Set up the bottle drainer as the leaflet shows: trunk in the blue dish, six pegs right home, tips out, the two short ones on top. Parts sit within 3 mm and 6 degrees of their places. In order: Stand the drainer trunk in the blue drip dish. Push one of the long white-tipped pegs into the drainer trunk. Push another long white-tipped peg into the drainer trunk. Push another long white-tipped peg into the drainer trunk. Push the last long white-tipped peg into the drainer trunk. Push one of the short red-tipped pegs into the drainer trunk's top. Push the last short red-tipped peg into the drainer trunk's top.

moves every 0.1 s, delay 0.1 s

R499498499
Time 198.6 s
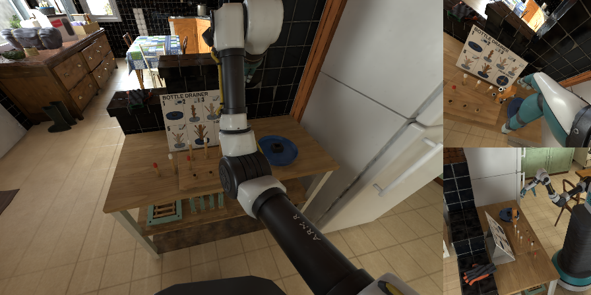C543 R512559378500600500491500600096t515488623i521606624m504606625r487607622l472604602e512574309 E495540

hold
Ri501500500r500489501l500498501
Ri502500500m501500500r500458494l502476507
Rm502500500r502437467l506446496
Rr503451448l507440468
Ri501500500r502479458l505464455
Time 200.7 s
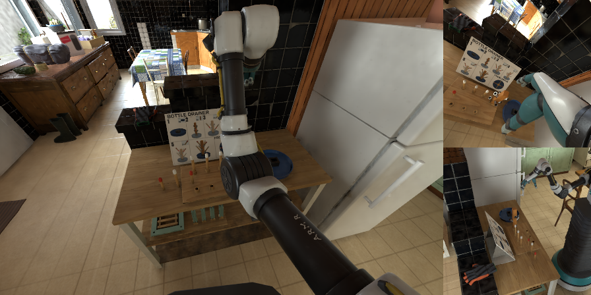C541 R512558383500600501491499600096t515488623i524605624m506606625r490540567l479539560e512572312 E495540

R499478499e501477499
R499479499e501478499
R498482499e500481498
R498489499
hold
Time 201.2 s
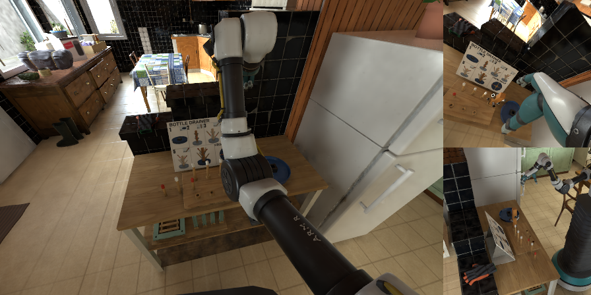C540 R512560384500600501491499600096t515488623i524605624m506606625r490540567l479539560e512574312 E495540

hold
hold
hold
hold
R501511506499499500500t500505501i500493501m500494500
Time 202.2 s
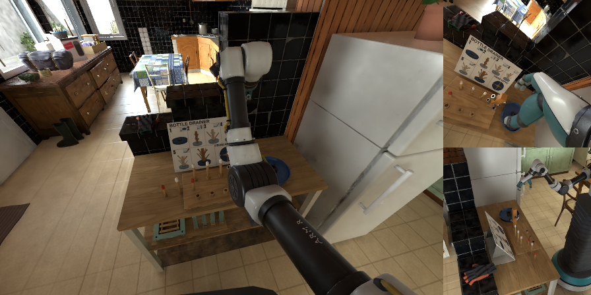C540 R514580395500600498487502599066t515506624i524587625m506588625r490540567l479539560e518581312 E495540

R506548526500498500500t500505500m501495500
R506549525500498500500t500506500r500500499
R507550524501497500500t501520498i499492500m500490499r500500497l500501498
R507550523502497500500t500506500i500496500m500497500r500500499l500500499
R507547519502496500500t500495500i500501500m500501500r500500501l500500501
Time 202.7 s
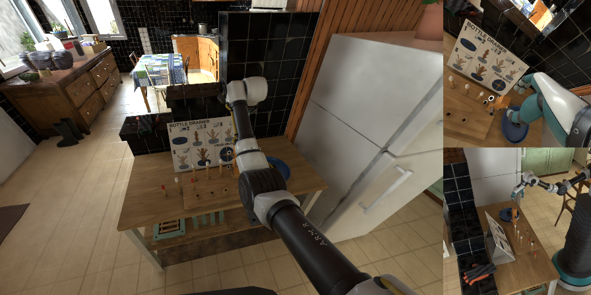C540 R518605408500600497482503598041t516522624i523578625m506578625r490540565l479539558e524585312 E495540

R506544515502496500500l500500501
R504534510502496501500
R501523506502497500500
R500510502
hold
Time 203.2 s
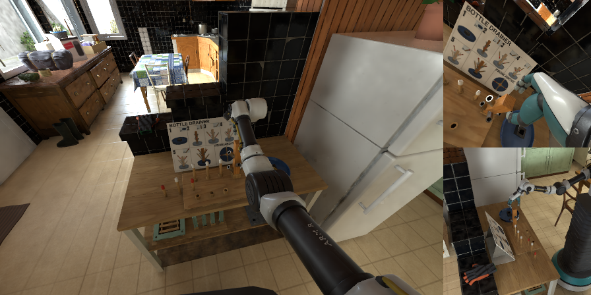C540 R520621413500600499477501597055t515512624i523582625m507582625r490540566l479539559e527586312 E495540

R499499498
hold
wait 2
R499497499
R498496498
R498495498
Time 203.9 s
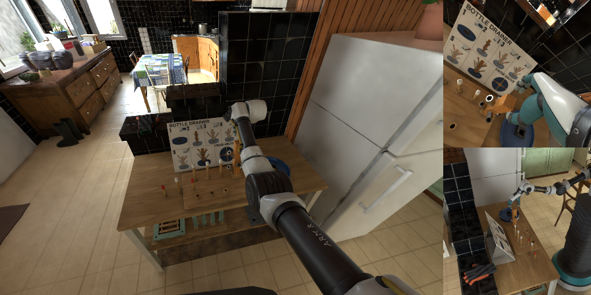C540 R520621413500600499477501597055t515512624i523582625m507582625r490540566l479539559e527587312 E495540

hold
R499497498
hold
hold
R498514500501500500500t500506500i500495500m500495500
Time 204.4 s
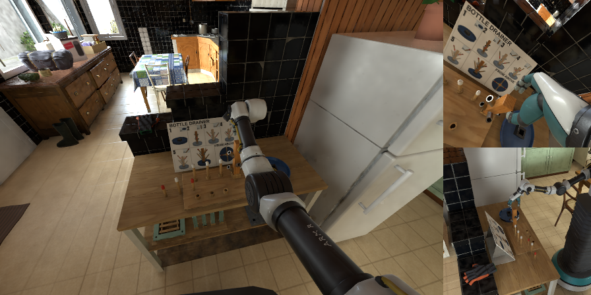C540 R520621413500600499477501597055t515512624i523582625m507582625r490540566l479539559e527587312 E495540

R498528501
R498531500i500495500m500495500
R499519500501501500500t500504500i500495500m500495500
R499510498t500503500i500495500m500495500
Rt500503500i500495500m500495500
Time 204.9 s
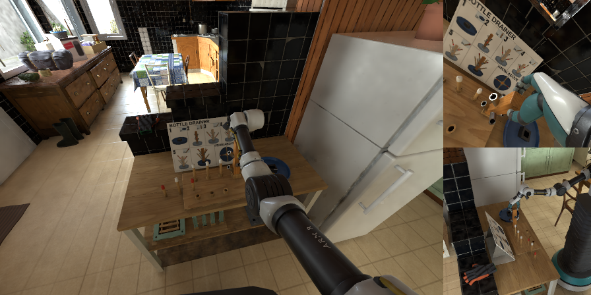C540 R520632414500600500478500597040t515519624i523574625m506574625r490540566l479539559e527590311 E495540

Rt500503500i500495500m500495500
Rt500504500i500495500m500495500
Ri500495500m500495500
Rt500505499i500498499m500498499r500500499
Rt501516496i499494498m500494497r500500497l500500498
R499496498t502526493i499490497m499490496l501500497
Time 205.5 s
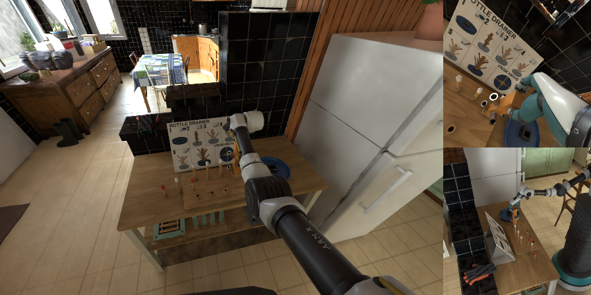C540 R519632414500600500478500597033t515521624i524569625m507569625r490540566l479539559e527590311 E495540

R499486498t502526493i499487497m499488496r500500497
R501473498t502526492i499486496m499486495r500500497l501501497
R510463495501502500500r500500497
R522462488502504500500r500500497l500500498
R536472480501506501500r500500497l500500498
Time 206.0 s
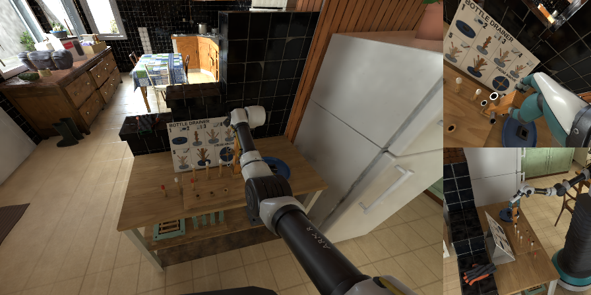C540 R522623412500600501479499598030t515523624i524569625m506569625r490540561l479540555e529592310 E495540

R545481475501506501500
R549487471500506500500t502526492r500501498l500501498
R547488470499505500500
R547489471498506500500
R546491473498506500500r500501499l500501499
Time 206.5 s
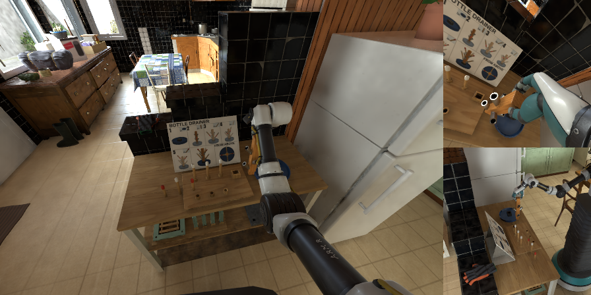C540 R546615399499600502490498599030t515523624i524568625m506569625r490541558l478541552e542604304 E495540

R541493475498506499500
R531493479499506499500
R517494487r499501499
hold
R499497498
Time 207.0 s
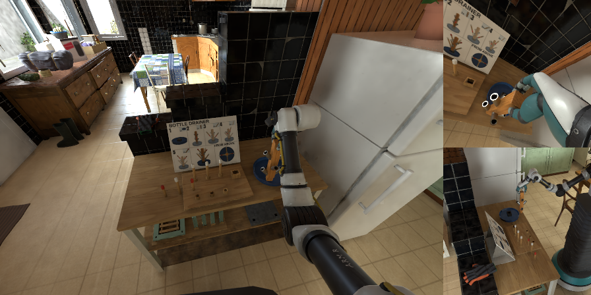C540 R560614391500600501498499600030t515523624i524568625m506569625r490542557l478542551e551608300 E495540

hold
hold
B502498504
B508493517
B517485534
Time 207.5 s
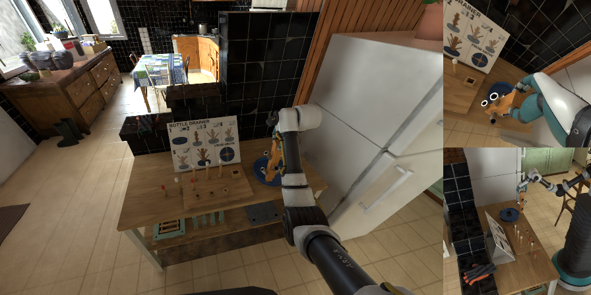C540 R560613391500600501497499600030t515523624i524568625m506569625r490542556l478542551e553608302 E495540

B526479549
B532475559
B535472565
B533473564
B530476557
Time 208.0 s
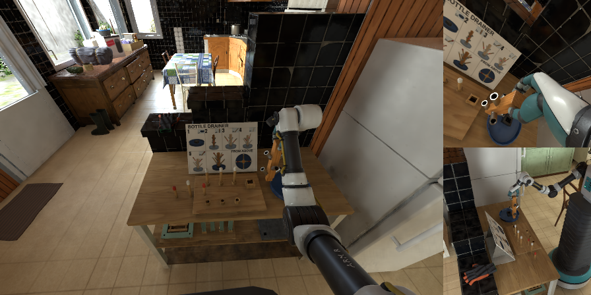C540 R560614391500600500497500600030t515523624i524568625m506569625r490542556l478542551e551607303 E495540

B523481545
B514488529
hold
hold
hold
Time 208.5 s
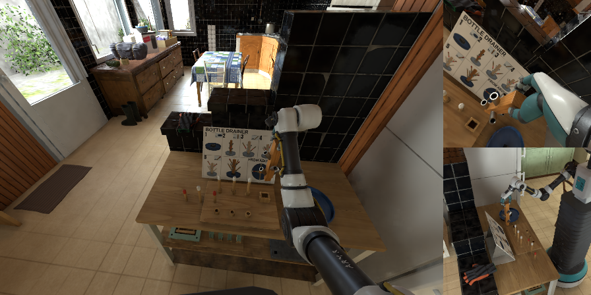C541 R559614389500600500497500600030t515523624i524568625m506569625r490542556l478542551e551608298 E495540

hold
hold
hold
hold
hold
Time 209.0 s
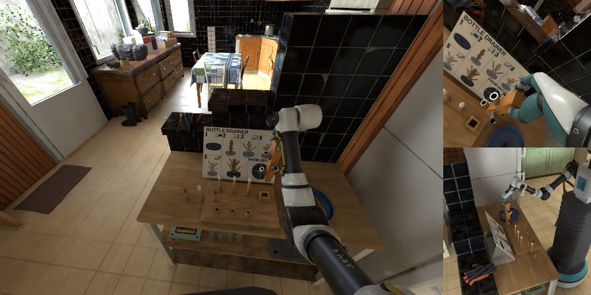C540 R560614391500600500497500600030t515523624i524568625m506569625r490542556l478542551e552607300 E495540

hold
hold
hold
E497501
E479504
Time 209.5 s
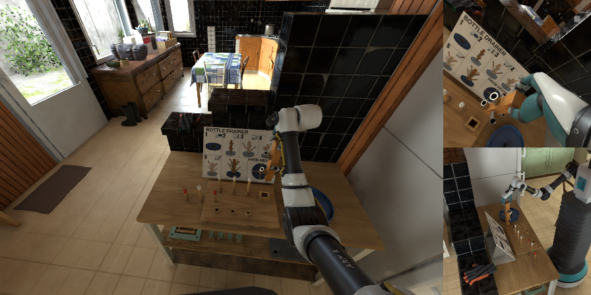C540 R560614391500600500497500600030t515523624i524568625m506569625r490542556l478542551e552608301 E495540

E449511
E417518
E394523
E390524
E405520
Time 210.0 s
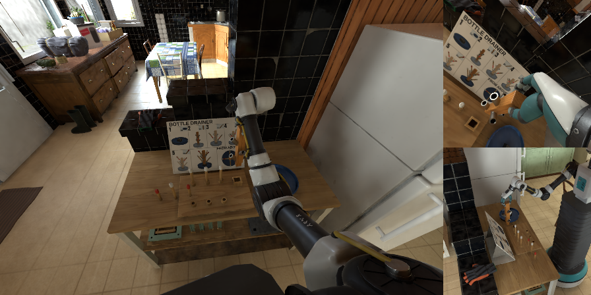C545 R500612403500600500463500593030t515523624i524568625m506569625r490542556l478542551e524606315 E474545

E437514
hold
hold
hold
hold
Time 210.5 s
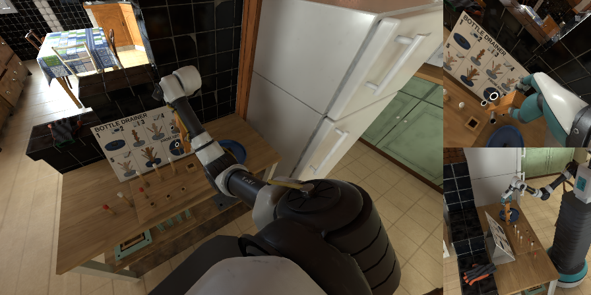C548 R452611397500600500439500579030t515523624i524568625m506569625r490542556l478542551e500605320 E458548

hold
hold
R515496501500502500500
R532496503500505500500t503527491i497486496r500501499
R547495506501507500500
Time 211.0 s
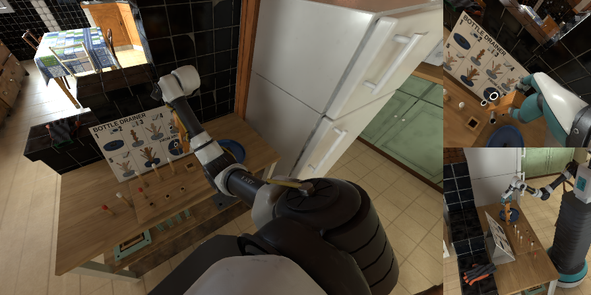C548 R456611398500600500440500580030t515523624i524568625m506569625r490542556l478542551e505606321 E458548

R553494507502506499500
R556496509502505498500
R555499509501504498500
R554503508500504499500
R554505508500505499500
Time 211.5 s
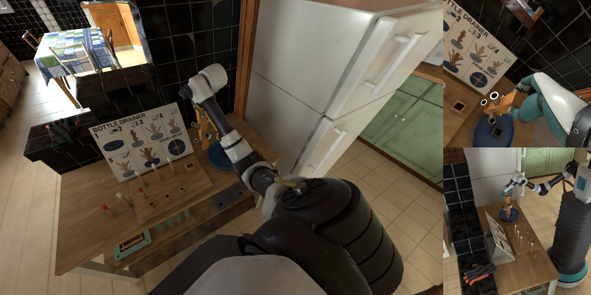C548 R481611402502600502447499585030t516524624i522569625m506568625r490543556l478542551e531607325 E458548

R553507506499506499500
R548506505499505500500
R536505502499504501500t501526492m500487495
R523502500499503501500
R510500499
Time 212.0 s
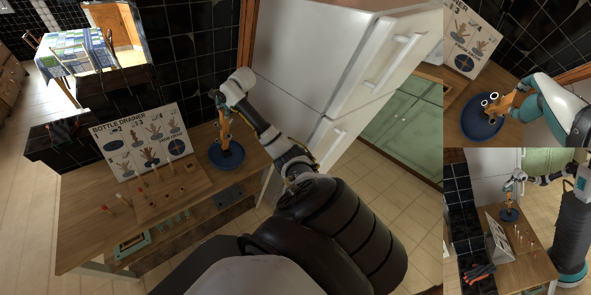C548 R504616405502600501455500589030t516524624i522569625m506568625r490543556l478542551e558600324 E458548

R502498499500501500500
hold
hold
hold
hold
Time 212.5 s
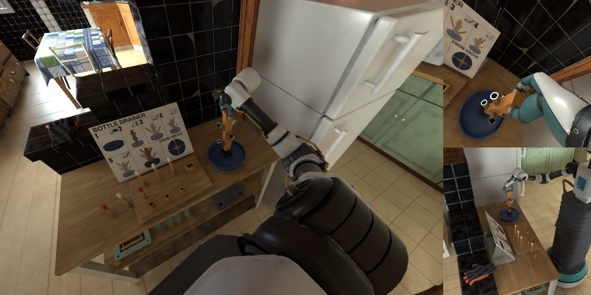C548 R505616406502600500456501590030t516524624i522569625m506568625r490543556l478542551e559599324 E458548

R501502498500499500500
R500507498500498500500
R500510498
R499510499
R500512499
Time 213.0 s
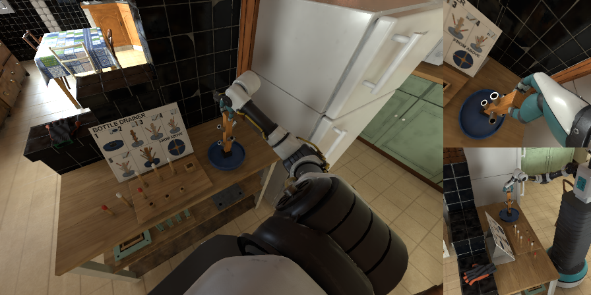C548 R505620406501600500454501589030t516524624i522569625m506568625r490543556l478542551e560601323 E458548

R500516499
R500515499
R499512498
R499505498
hold
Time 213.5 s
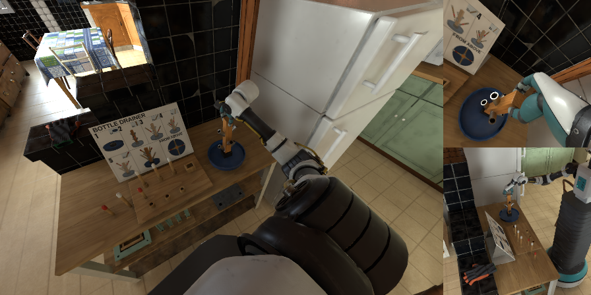C548 R505628406501600500454501589030t516524624i522569625m506568625r490543556l478542551e559604320 E458548

Rt500526492i500486497
hold
hold
Rt500514497i499493498m500493498
R500497499t500501500i499500500m499500500
Rt500498500i499502500m500502500
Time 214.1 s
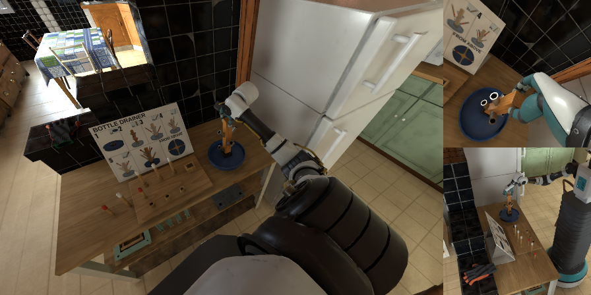C548 R506628406501600500454501589032t515522625i523569625m506569625r490543556l478542551e559604321 E458548

Rt500497500i499504500m500504500
R499494499t500491500i500510500m500510500r500499502l500499501
R499489498t500491500i501510500m500510500r500497503l500500503
R499480498t500494500i501506500m500506500r500498506l500499504
R496473497501499500500t500499500r500499504l501497504
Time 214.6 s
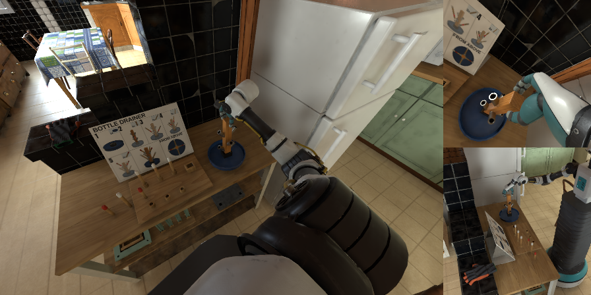C548 R505624406501600500454501589053t515513625i523580626m506580625r490540559l478541554e559602322 E458548

R484473493502497500500l501498505
R470481488502495499500r500500502
R458496483502494499500r500500502
R453509481502494500500r500500502l500500501
R452517480501494501500r500500502l500500501
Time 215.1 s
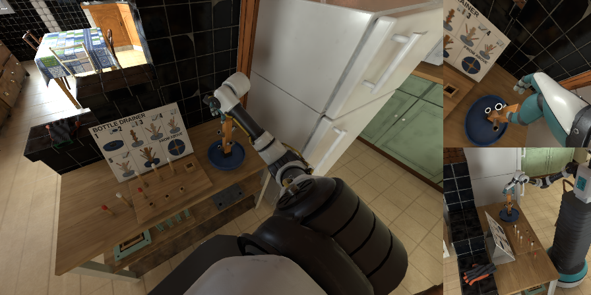C548 R491619400502600503447498585052t515513625i524580626m506580625r490540564l479539559e544609321 E458548

R453519481500495501500r500500502
R455520481500495500500r500500502
R455521480499496500500
R454520480499496499500
R454520480499496499500
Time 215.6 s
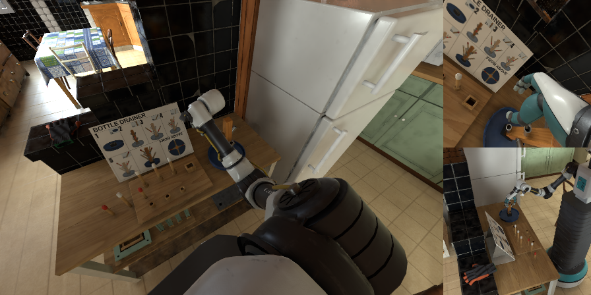C548 R468630391501600502441499581052t515513625i524580626m506580625r490540566l478539560e520619311 E458548

R455520479499495499500
R456521479499495499500
R458523478499495499500
R459525478499494499500
R462526479500494501500
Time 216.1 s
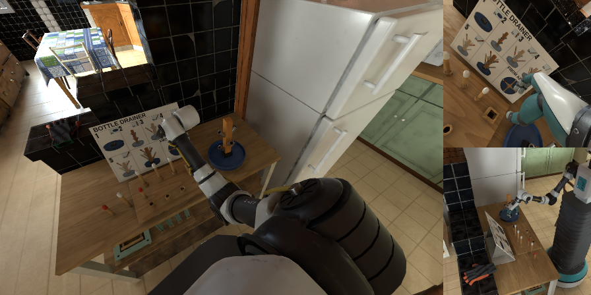C548 R447642382503600500434502575052t515513625i524580626m506580625r490540566l478539560e501620300 E458548

R467525481500495502500
R477521484500496502500
R485514489500498502500
R493507494
hold
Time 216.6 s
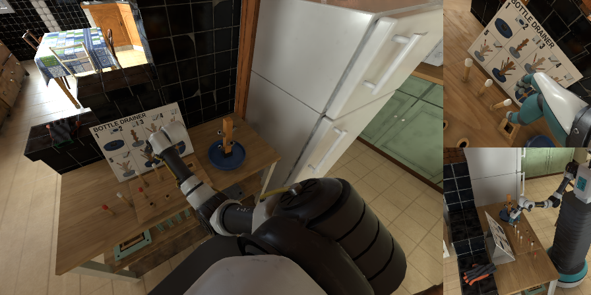C548 R436651376500600500430500571052t515513625i524580626m506580625r490540566l478539560e496621294 E458548

hold
hold
hold
R500510498t500505500i500495500m500495500
R499521498501499500500
R500527498t500505500i500495500m500495500
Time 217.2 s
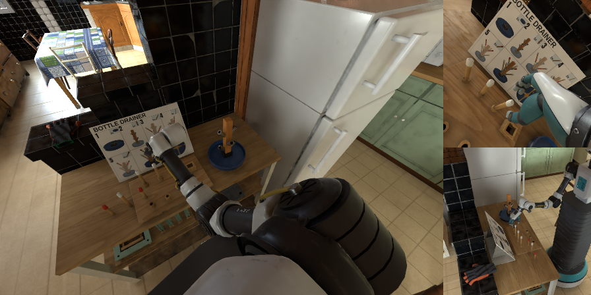C548 R436656375500600500429500571045t515517625i524576626m506576625r490540566l478539560e496621294 E458548

R500522499t500504500i500494500m500495500
R500514499t500504500i500494500m500495500
R500507499t499504500i500494500m500495500
Rt499505500i500494500m500495500
Rt500505500i500494500m500495500
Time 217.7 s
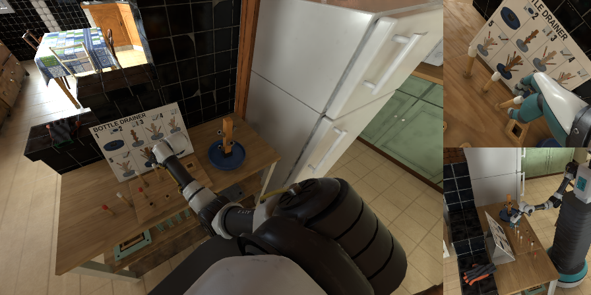C548 R436663375500600501429500571031t515523625i524568626m506569625r490540566l478539560e497622293 E458548

Rt500505500i500494500m500495500
Rt500505500i500494500m500495500
Rt500506500i500494500m500495500
Rt500506500i500494500m500495500
Rt500506500i500493500m500495500
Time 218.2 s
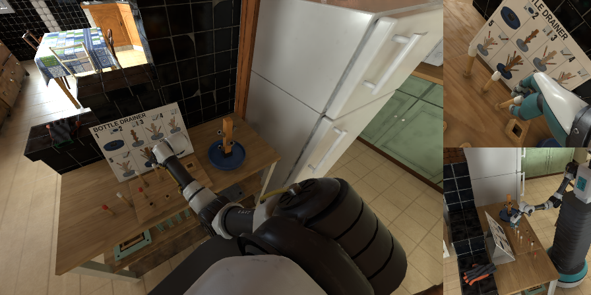C548 R436663375500600501429500571013t515531625i524558626m506561626r490540566l478539560e497622293 E458548

Rt500506500i500493500m500494500
Rt500506499i500494499m500494499
R499496498t500504499i499497499m500499499
R499487498t501508497i499497498m500497498r500500499l501500499
R501475501499500500500t501512496i499495498m500495497r500500497l501500497
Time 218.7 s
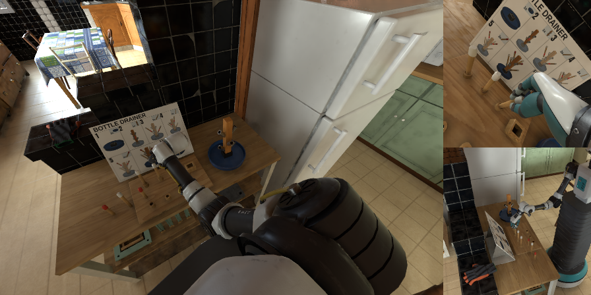C548 R436661375500600501429500571006t515535625i524553626m506558626r490540566l479539559e497622293 E458548

R510468511497502499500t501513496i499494498m500494497
R520467522494504497500i498494498m500493497r500500497l501500497
R529469531492505496500r500500497
R533471535491505496500l500500498
R536473536491506497500r500500497l500500498
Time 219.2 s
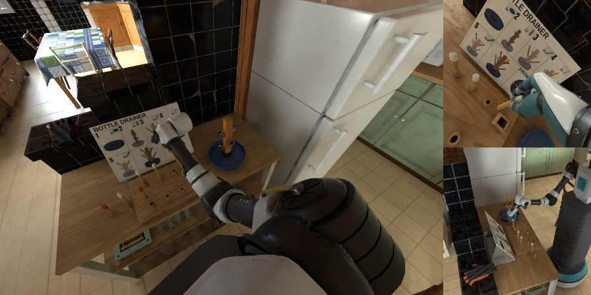C548 R446647386504599491434510574004t515536624i524552626m507558626r490540561l479539555e500616307 E458548

R537473535491507498500
R538474534491507500500m499493497r500501497l500501498
R539476535491508502500
R540479536492508504500
R541481537493509506500r500501498l500501499
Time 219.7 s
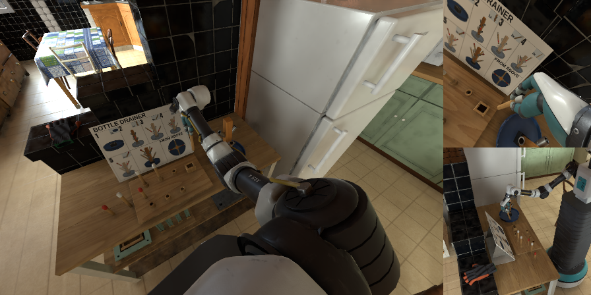C548 R465636403501597475443521579004t515536624i524552626m506558625r490541558l479540553e509603326 E458548

R541483537495510507500
R542485535496511508500
R544485533497511509500r499502499l500501499
R545484530498511509500
R547484527500511509500
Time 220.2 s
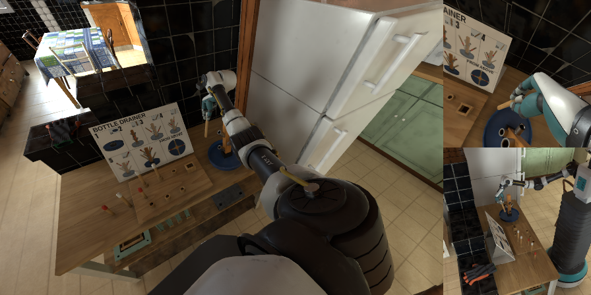C548 R485629421482593469455521587004t515536624i524552626m506558625r490543556l478542551e521589337 E458548

R549484523500510509500
R552487518500509508500
R555490512500508508500
R555500503501506509500
R554511495500504510500
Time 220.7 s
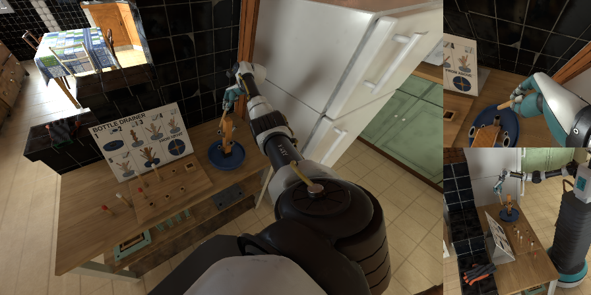C548 R510625430464589472465515593004t515536624i524552626m506558625r490543556l478542551e538582340 E458548

R548523486499503511500
R541530481499504512500
R534533478499505511500
R530531478499505511500
R522522482499504508500
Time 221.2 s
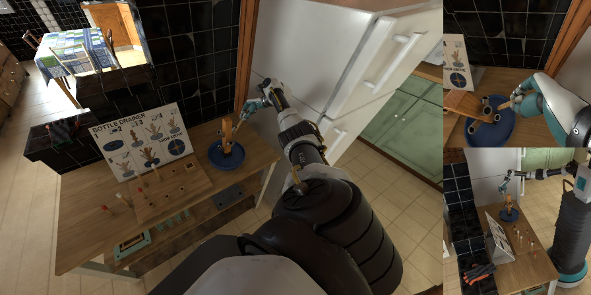C548 R529639423446580474469510595004t515536624i524552626m506558625r490543556l478542551e558587333 E458548

R515513487499503506500
R506505492
hold
hold
hold
hold
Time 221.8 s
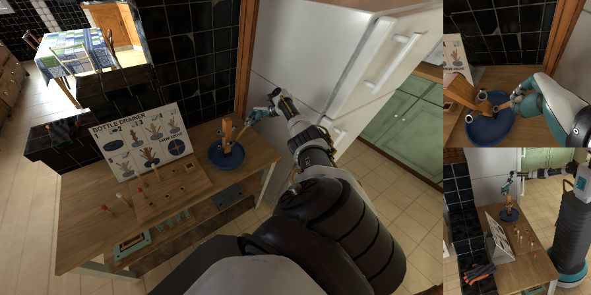C548 R533644420442577475471510595004t515536624i524552626m506558625r490543556l478542551e561588331 E458548

hold
R498497496
hold
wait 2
R497499495499500501500
R496501493499501502500
